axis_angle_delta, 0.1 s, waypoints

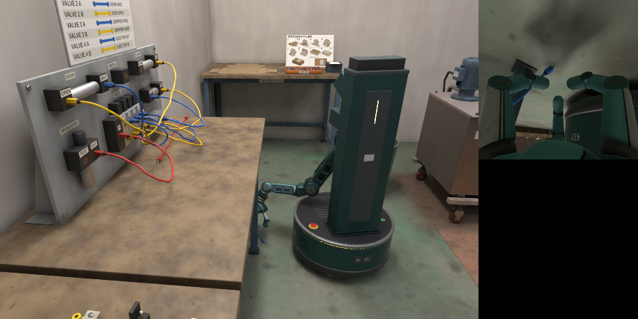R 167 413 89, -39 -12 -91, -3 -99 15, 32, tips 0 -25 136, 21 12 137, -21 12 137. Base. Camera -1447 740 1290, 90 -11 -42, -12 -99 -2

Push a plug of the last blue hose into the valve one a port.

position: -0.2 0.0 -0.6; rotation: 0.21 -0.53 0.82 0.5; gripper: 3.1; thumb: 0.0 0.1 0.0; index: 0.0 0.1 0.0; middle: 0.0 0.1 0.0
base: 0.1 0.0 0.0
